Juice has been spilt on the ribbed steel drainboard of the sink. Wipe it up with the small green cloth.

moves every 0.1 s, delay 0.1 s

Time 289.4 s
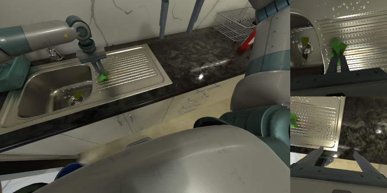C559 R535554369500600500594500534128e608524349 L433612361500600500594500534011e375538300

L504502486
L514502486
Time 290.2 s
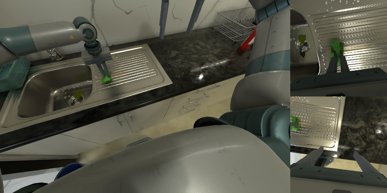C559 R534558368500600500595500532128e607529347 L441616359499600500594501533011e376542304

L526502508
L526502508
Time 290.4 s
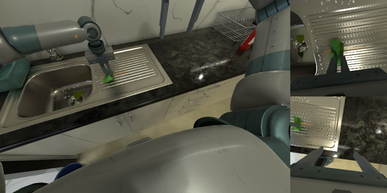C559 R534558368500600500595500532128e607529347 L445616360499600500594501533011e379542306

L526502508
L526502507
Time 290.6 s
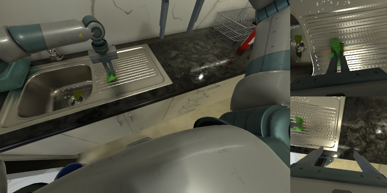C559 R534558368500600500595500532128e607529347 L448616361499600500594501533011e382542308

L526502507
L526502507
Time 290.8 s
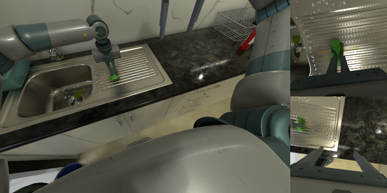C559 R534558368500600500595500532128e607529347 L452616362499600500594501533011e385542310

L525502508
L526502508
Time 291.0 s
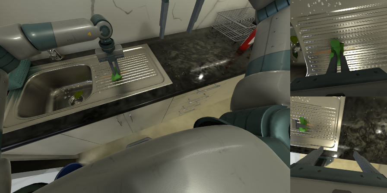C559 R534558368500600500595500532128e607529347 L456616364499600500594501533011e388542312

L525502508
L526502508
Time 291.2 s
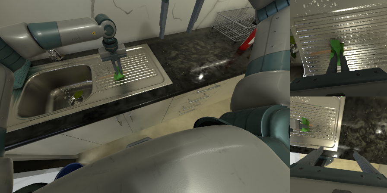C559 R534558368500600500595500532128e607529347 L460616365499600500594501533011e391542313

L525502508
L526502508
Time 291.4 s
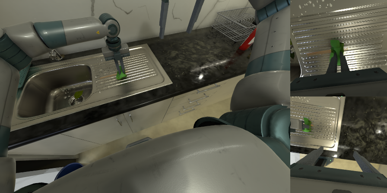C559 R534558368500600500595500532128e607529347 L463616366499600500594501533011e395543315

L525502507
L522502506
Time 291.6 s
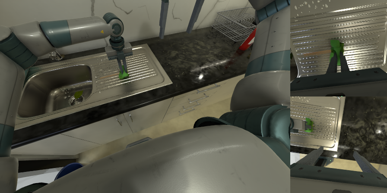C559 R534558368500600500595500532128e607529347 L466616367499600500594501533011e398543317

L517502505
L511502503
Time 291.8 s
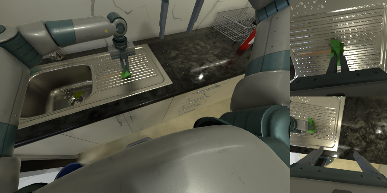C559 R535554369500600500594500534128e608524349 L471612369499600500594501534011e404538317

hold
hold
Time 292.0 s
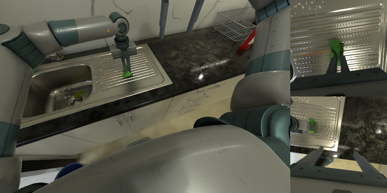C559 R535554369500600500594500534128e608524349 L473612370499600500594501534011e405538318

hold
hold
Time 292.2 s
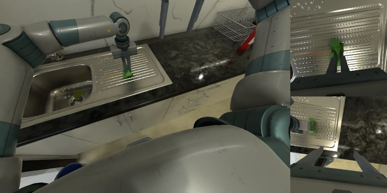C559 R535554369500600500594500534128e608524349 L473612370499600500594501534011e406539318

L498502501
L493502504
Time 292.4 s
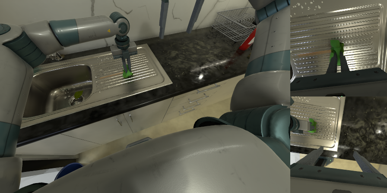C559 R534558368500600500595500532128e607529347 L472616369499600500594501533011e404543319

L485502507
L476502508
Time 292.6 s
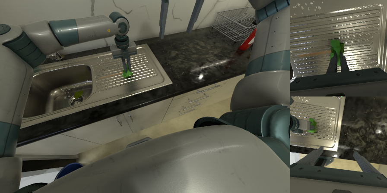C559 R535554369500600500594500534128e608524349 L473612370500600500594500534011e406539318

L470502507
L467502503
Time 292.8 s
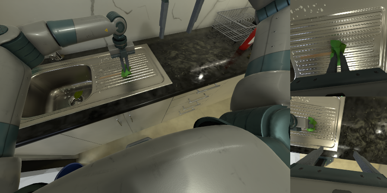C559 R535554369500600500594500534128e608524349 L469612372500600500594500534011e404539318

L468502499
L469502494
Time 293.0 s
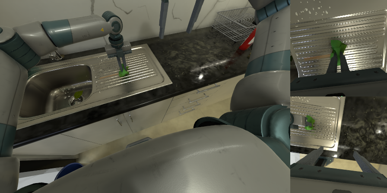C559 R535554369500600500594500534128e608524349 L465612373500600500594500534011e401539317

L470502491
L470502489
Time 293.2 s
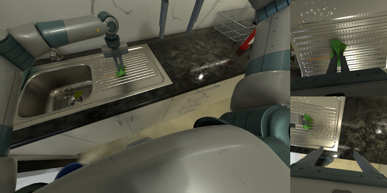C559 R535554369500600500594500534128e608524349 L460612372500600500594500534011e398539315

L470502489
L471502489
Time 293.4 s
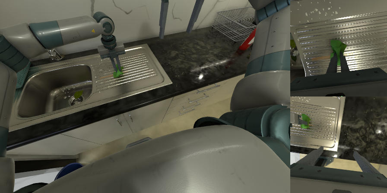C559 R535554369500600500594500534128e608524349 L456612371500600500594500534011e394539313

L471502489
L471502489
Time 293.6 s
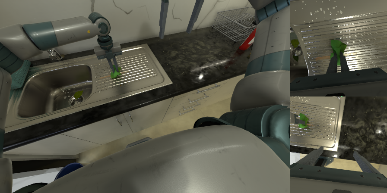C559 R535554369500600500594500534128e608524349 L452612369500600500594500534011e390539311

L470502488
L470502488
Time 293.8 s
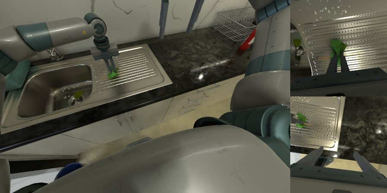C559 R535554369500600500594500534128e608524349 L449612368500600500594500534011e387539309

L470502488
L471502489
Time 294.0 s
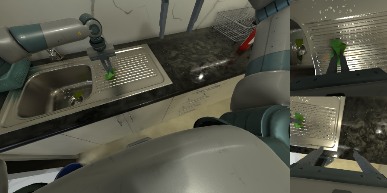C559 R535554369500600500594500534128e608524349 L444612366500600500594500534011e383539307

L471503489
L471502489
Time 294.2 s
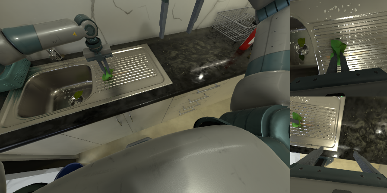C559 R535554369500600500594500534128e608524349 L440612365500600500594500534011e380539305

L473502489
L477502490
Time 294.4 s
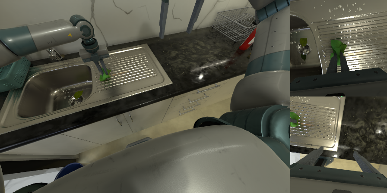C559 R535554369500600500594500534128e608524349 L436612363500600500594500534011e377539303

L484502495
L493503501
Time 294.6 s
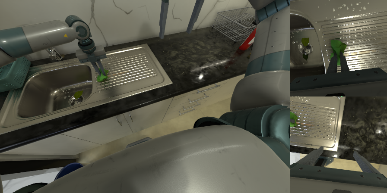C559 R534558368500600500595500532128e607529347 L432616363500600500594500533011e372544301

L502503507
L511503512
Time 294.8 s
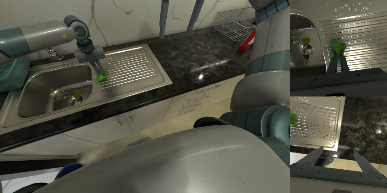C559 R534558368500600500595500532128e607529347 L431616362500600500594500533011e372544301

L518503514
L523503513
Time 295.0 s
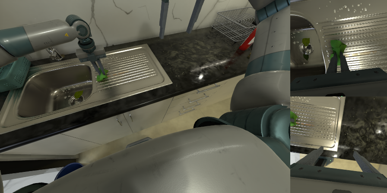C559 R534558368500600500595500532128e607529347 L432616364500600499594501533011e373544302

L526503511
L527502509
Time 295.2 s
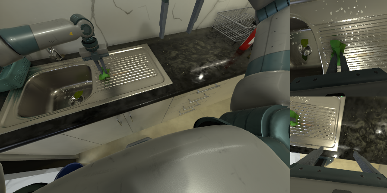C559 R534559368500600500595500532128e607529347 L436616366499600499594501533011e377544305

L527502509
L527502509
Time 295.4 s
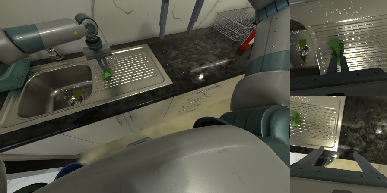C559 R534558368500600500595500532128e607529347 L439616368499600500594501533011e380544307

L527502509
L527502508
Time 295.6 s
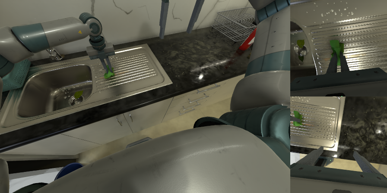C559 R534558368500600500595500532128e607529347 L443616369499600500594501533011e383544309

L527503508
L527502508
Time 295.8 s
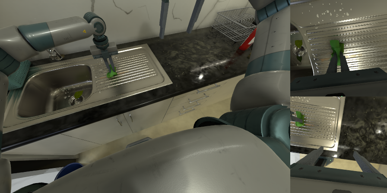C559 R534558368500600500595500532128e607529347 L447616371499600500594501533011e386544311

L527502509
L527502509
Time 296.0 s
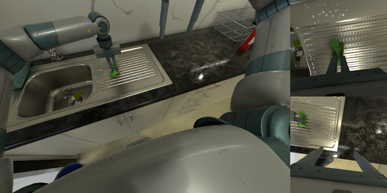C559 R534558368500600500595500532128e607529347 L451616372499600500594501533011e389545313

L527502509
L527503508
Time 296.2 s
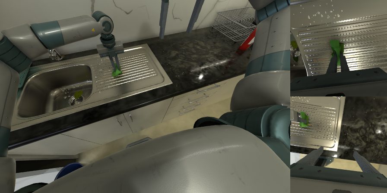C559 R534558368500600500595500532128e607529347 L455616373499600500594501533011e393545314

L527502508
L527502508
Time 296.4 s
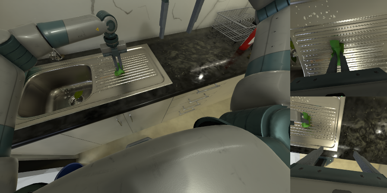C559 R534558368500600500595500532128e607529347 L459616375499600500594501533011e397545316

L527502509
L528502509
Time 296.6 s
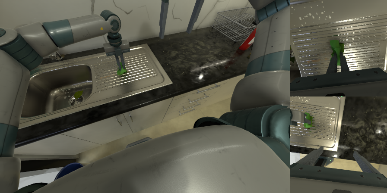C559 R534558368500600500595500532128e607529347 L463616376499600500594501533011e400545318

L527503509
L527502508
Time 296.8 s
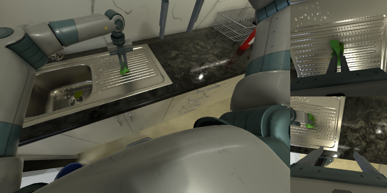C559 R534558368500600500595500532128e607529347 L467616377499600500594501533011e404545319

L525502507
L521502506
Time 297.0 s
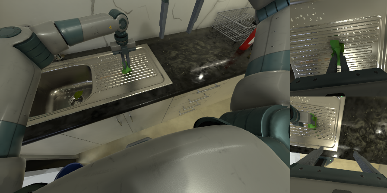C559 R535554369500600500594500534128e608524349 L472612379499600500594501535011e410541320

L515502504
L509502502
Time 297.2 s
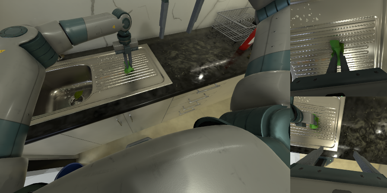C559 R535554369500600500594500534128e608524349 L475612380499600500594501535011e413541321

hold
hold
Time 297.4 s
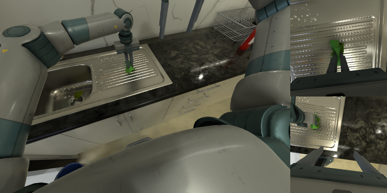C559 R535554369500600500594500534128e608524349 L476612380499600500594501535011e415541321

hold
hold
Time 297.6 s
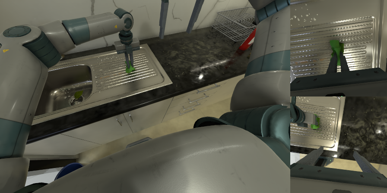C559 R535554369500600500594500534128e608524349 L476612381499600500594501535011e415541321

hold
L499502498
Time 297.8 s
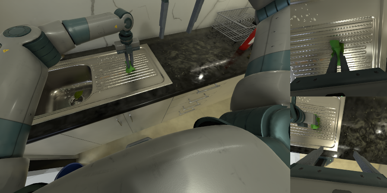C559 R535554369500600500594500534128e608524349 L476612381499600500594501535011e415541321

L496502497
L491502495
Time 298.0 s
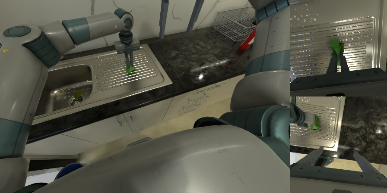C559 R535554369500600500594500534128e608524349 L476612381499600500594501534011e415541321

L484502493
L478502491
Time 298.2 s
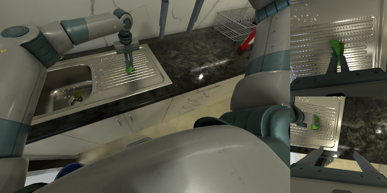C559 R535554369500600500594500534128e608524349 L475612380500600500594500534011e414541321

L475502490
L474502490
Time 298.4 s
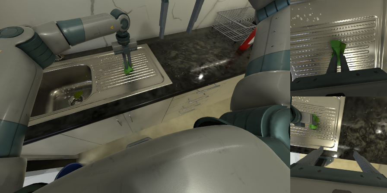C559 R535554369500600500594500534128e608524349 L472612379500600500594500535011e411541320

L474502490
L474502490
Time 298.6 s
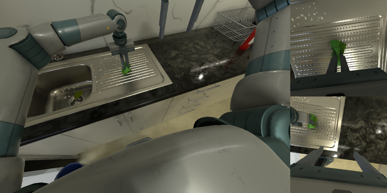C559 R535554369500600500594500534128e608524349 L469612378500600500594500535011e407541319

L474502490
L474502489
